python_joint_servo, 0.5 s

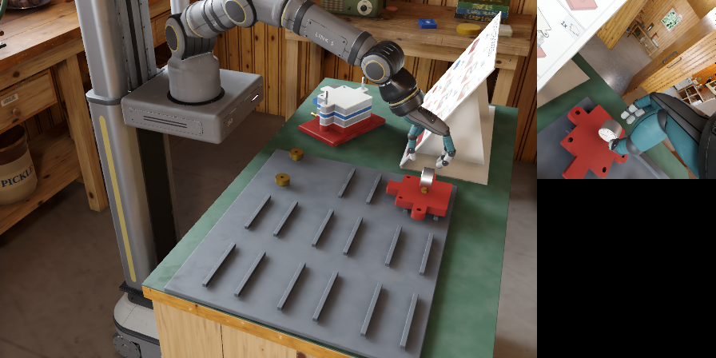R joints 30 54 23 58 -10 35 -16, 670 -156 111, 0 0 -100, 100 -1 0, 38, tips 12 14 105, 18 65 106, 4 65 106. Torso joints 579. Base. Camera 728 -1112 657, -32 77 -55, 92 38 -1
arm.servo_j([0.530, 0.948, 0.403, 1.007, -0.167, 0.609, -0.276])
arm.gripper.move(0.038)
arm.move_thumb(0.012, 0.014, 0.105)
arm.move_index(0.018, 0.065, 0.106)
arm.move_middle(0.004, 0.065, 0.106)
torso.move(0.579)
base.move(0.000, 0.000, 0.000)

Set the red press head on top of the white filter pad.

arm.servo_j([0.514, 1.009, 0.392, 0.982, -0.173, 0.572, -0.278])
arm.move_index(0.018, 0.064, 0.106)
